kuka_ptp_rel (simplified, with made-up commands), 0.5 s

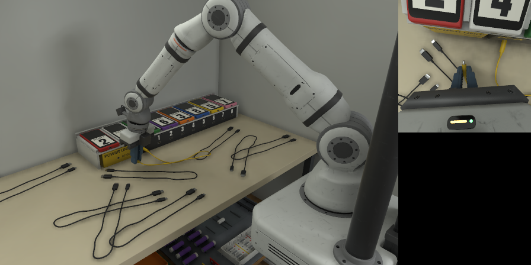R joints -23 45 94 -3 32 12, 631 237 40, 17 4 -99, 23 -97 0, 9. Torso joints 544. Base. Camera -250 708 600, 69 -58 -43, -65 -76 0

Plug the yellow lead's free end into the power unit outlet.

PTP_REL {A1 -0.68, A2 6.39, A3 -11.48, A4 -2.11, A5 5.74, A6 11.74}
GRIP(0.0)
